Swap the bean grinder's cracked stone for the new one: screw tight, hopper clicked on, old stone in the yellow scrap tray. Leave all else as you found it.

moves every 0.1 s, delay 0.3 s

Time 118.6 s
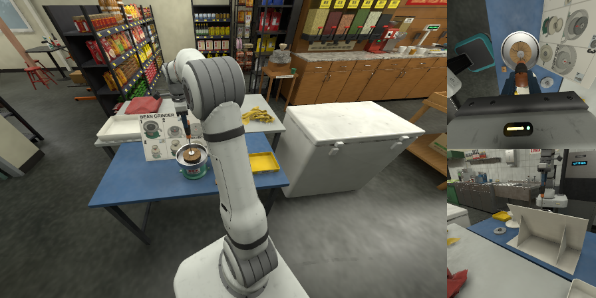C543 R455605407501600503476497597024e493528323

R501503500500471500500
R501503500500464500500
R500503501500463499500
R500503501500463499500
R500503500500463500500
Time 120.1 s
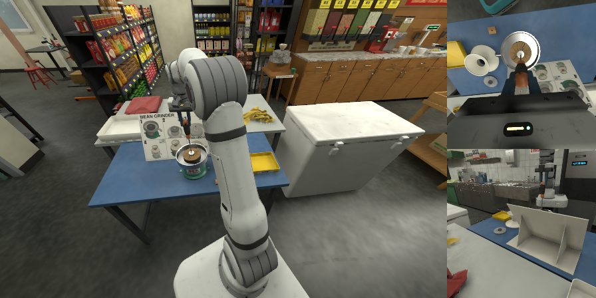C543 R454605408497600502401498483024e494528323

R500503500500463500500
R500503500500463500500
R500503500499462500500
R500503501499462500500
R500503500499463500500
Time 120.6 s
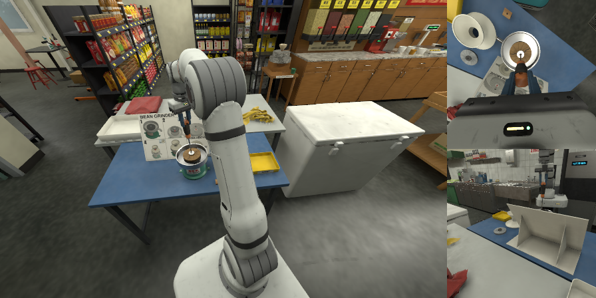C543 R454605408497600500432498427024e494529324

R500503500500463500500
R500502500500463500500
R500502500499463500500
R500502500499463500500
R500502499500462500500
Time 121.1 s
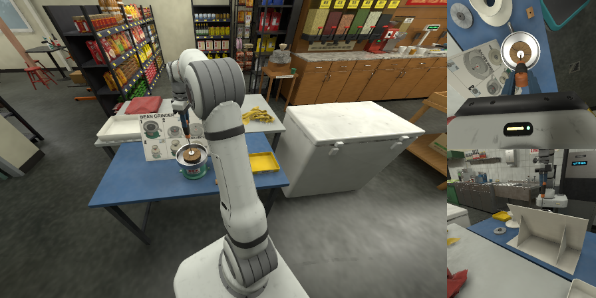C543 R454605408498600498491498400024e494529326

R500502499500462500500
R500502500499463500500
R500502500499463500500
R500502500499463500500
R500502499500463500500
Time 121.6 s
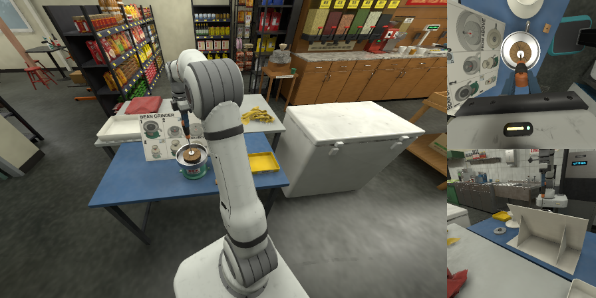C543 R454605407499600497553498415024e493530326

R500503499500463500500
R500503499499463500500
R500503499499463499500
R500503500499462499500
R500503499499465500500
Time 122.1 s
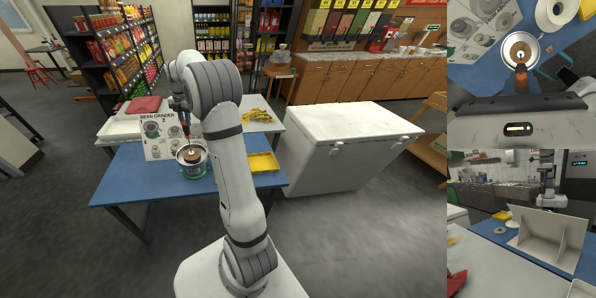C543 R454605407501600498594498465024e493530326

R500503500499477500500
hold
hold
hold
R501501499
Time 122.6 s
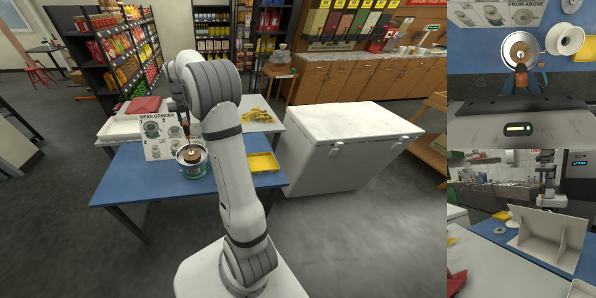C543 R454605407503600499598498522024e492530326

R500499499
R501497500
R501496500
R501495500
R500495500
R500497500
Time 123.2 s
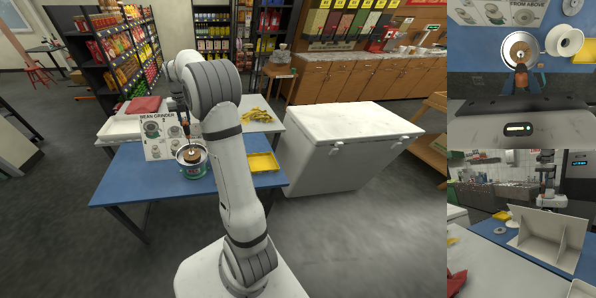C543 R454605407503600498597497524024e492530326

hold
hold
hold
R500499500500518500500
R500499500500537500500
R500500500500547500500
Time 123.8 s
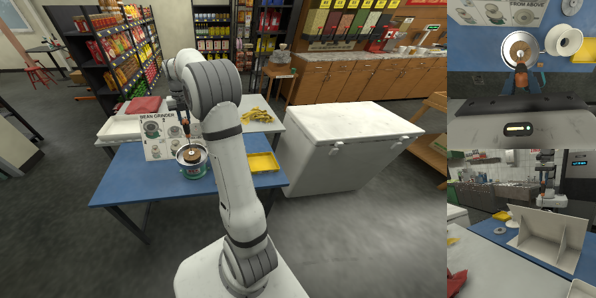C543 R454604407503600498597497524024e492530326

R501500500500547500500
R501499500500547500500
R501499500500547500500
R500499499500547499500
R500500499500547499500
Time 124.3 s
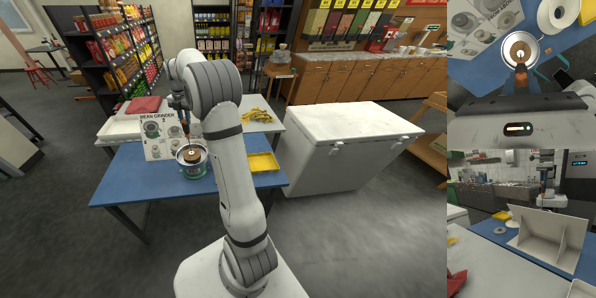C543 R454604407501600497591498458024e493530326

R500499499500547500500
R501499500500547500500
R501499500500547500500
R500500500500547500500
R500500499500547500500
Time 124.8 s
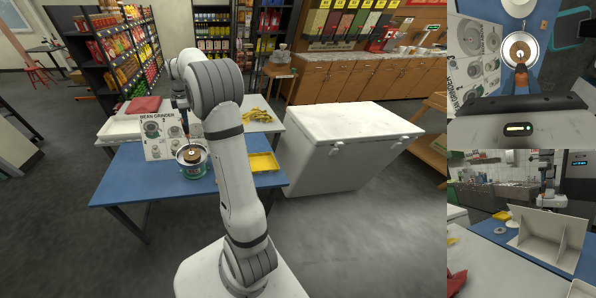C543 R454603407499600497530497405024e493530326

R500500499500547500500
R500500499500547500500
R500499499500547500500
R500499499500547500500
R500499499500547500500
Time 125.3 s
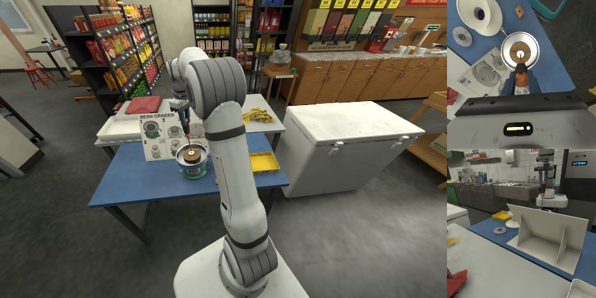C543 R454604408497600499449497414024e494529325

R500500500500547500500
R500500500500547500500
R500500500500547500500
R500499500500547500500
R500499500500547500500
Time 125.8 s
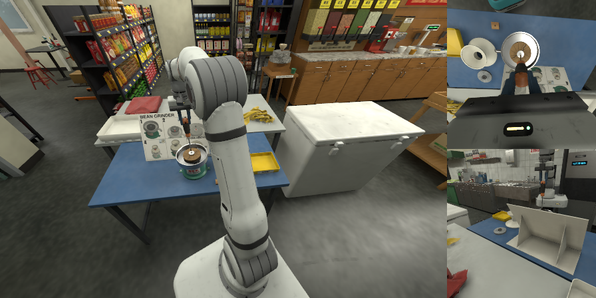C543 R454603408497600502401498489024e494528323

R500499500501547500500
R499500499501547500500
R499500499500547500500
R499500500500547500500
R500500501500545500500
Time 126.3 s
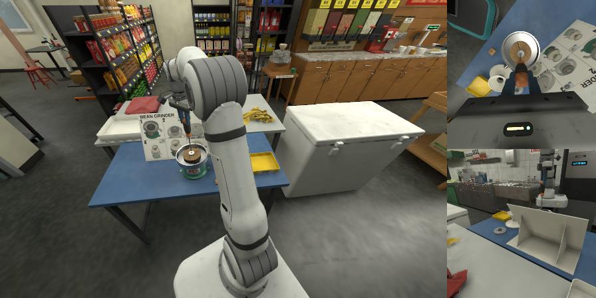C543 R455603408499600504420497560024e494528323

R500499500500530500500
R500499499
hold
hold
R500501500
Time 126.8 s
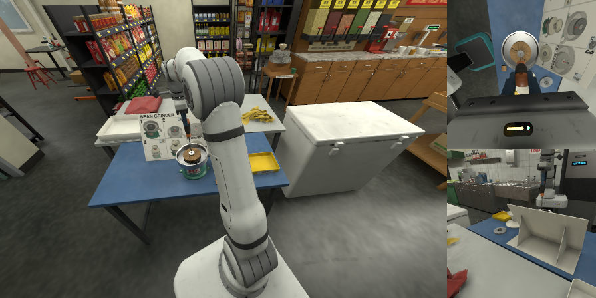C543 R455603407502600503476498597024e493528323

hold
R500502500
R500502500
R500503500
R500503500
R501503500
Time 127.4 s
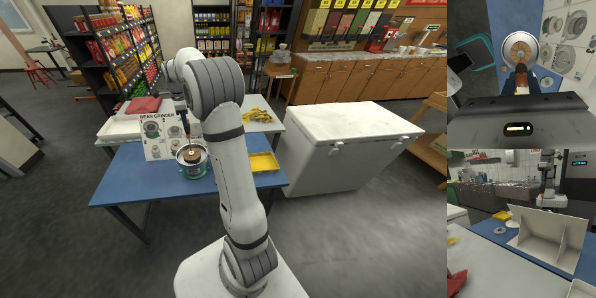C543 R455604407502600503476498597024e493528323

R501502500
hold
R500502500500501500500
hold
hold
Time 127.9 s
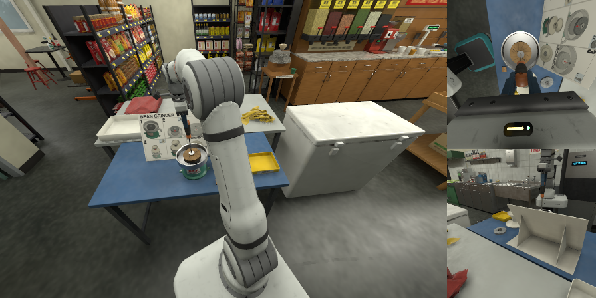C543 R455605407501600503476497597024e493529324

R500502501500485500500
R500501500500471500500
R500502500500463500500
R500502500500463500500
R500502500500463500500
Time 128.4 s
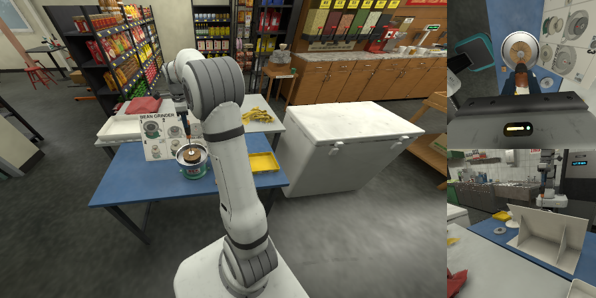C543 R455605407501600503470497595024e493529324

R500501500500463500500
R500501500500463500500
R500501500500463500500
R501502500500463501500
R501502500500463501500
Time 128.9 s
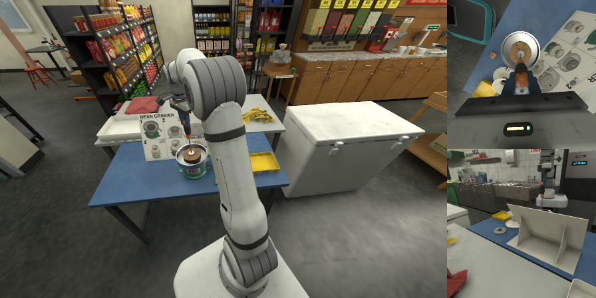C543 R455605408499600504419497558024e494528323

R500502500500463500500
R500502501499463500500
R500502501499463500500
R501502500499463500500
R500502500500463500500
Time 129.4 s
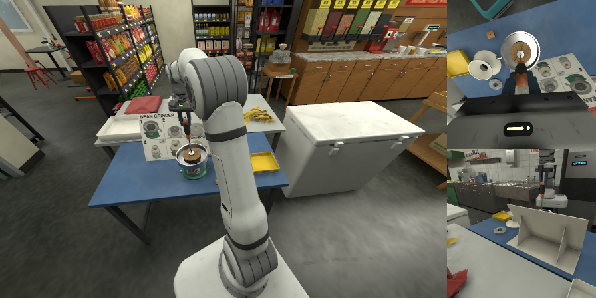C543 R454605408497600503400497496024e494528323

R500502500500463500500
R500502500499463500500
R500502500499463500500
R500502500500463500500
R500502500500463500500
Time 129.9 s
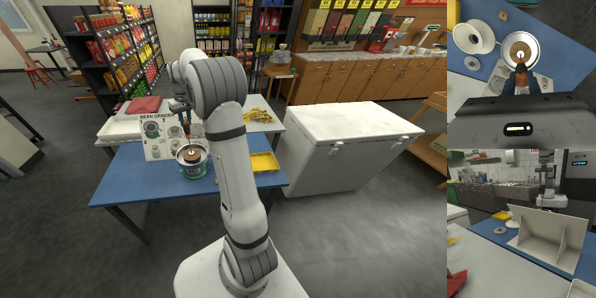C543 R454605408496600500423498436024e494529324

R499502500499463500500
R499502501499463500500
R499502500500463500500
R499502499500463500500
R500502500500463500500
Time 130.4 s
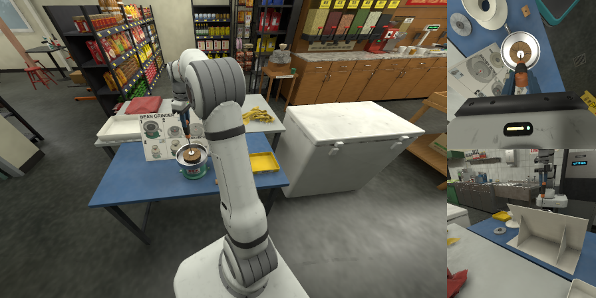C543 R454605408497600498478497402024e494529325

R500502501499463500500
R500502501499464500500
R500502500500464500500
R500502499500463500500
R500502499500463500500
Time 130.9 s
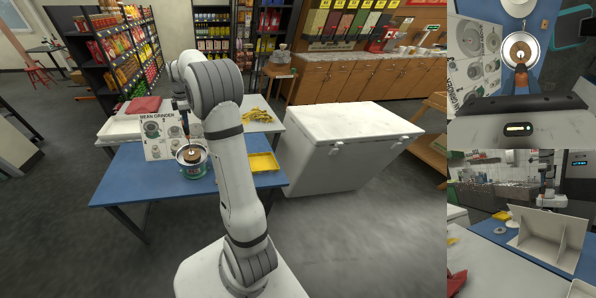C543 R454605408499600497542497409024e493530327

R500502500500463500500
R500502500500463499500
R500501500500463499500
R500501499500463500500
R500501499500463500500
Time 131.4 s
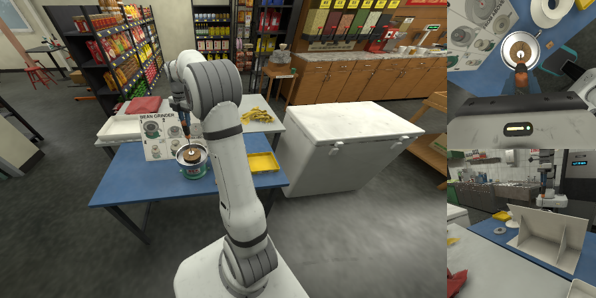C543 R454605407501600497588498453024e493530327

R500501499500465500500
R500501500499478499500
R501501500499491500500
R501501500
R501501500500500500500
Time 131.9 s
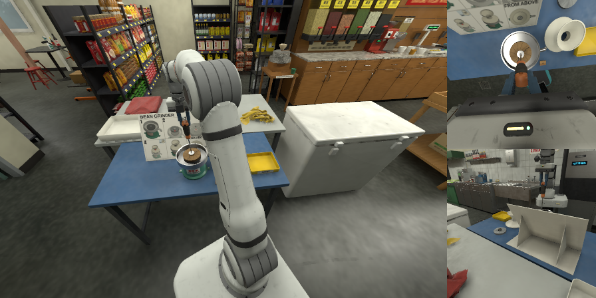C543 R454605407503600499599497516024e492530326

R500501500
R500500500
R500498500
R500497500
R500496500
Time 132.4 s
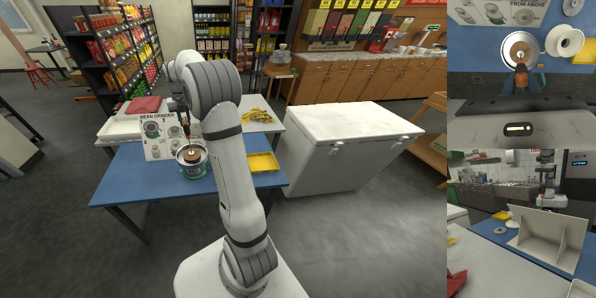C543 R454605407503600498597498524024e492530326

R500496500
R500495500
hold
hold
hold
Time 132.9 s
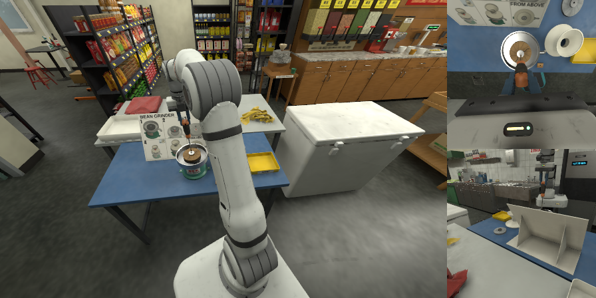C543 R454604407503600498597497524024e492530326

R500500500500519500500
R501500500500537500500
R501500500500546500500
R501500500500547500500
R500499500500547500500
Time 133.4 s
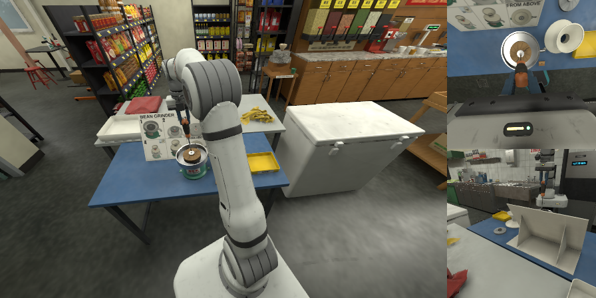C543 R454604407503600498600497507024e492530326

R501499500500547500500
R501499500500547500500
R501500499500547500500
R500500499500547500500
R500500500500547500500
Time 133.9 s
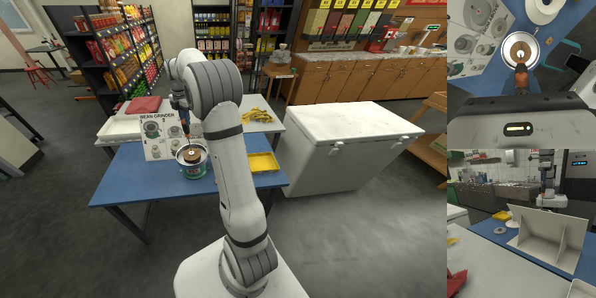C543 R454604407500600497572498431024e493530326

R500499500499547500500
R500500500499547500500
R500500499500547500500
R500499499500547500500
R500499499500547500500
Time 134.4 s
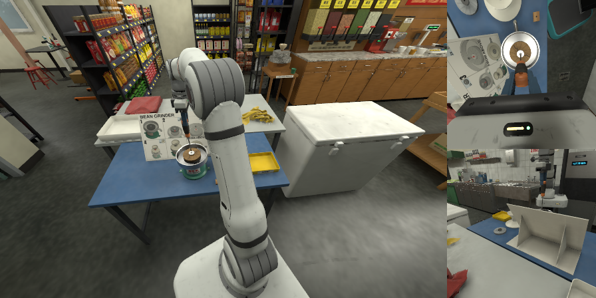C543 R454604408498600497497497400024e494529326

R500499500500547500500
R500500500500547500500
R500499499500547500500
R500499499500547500500
R500499499500547500500
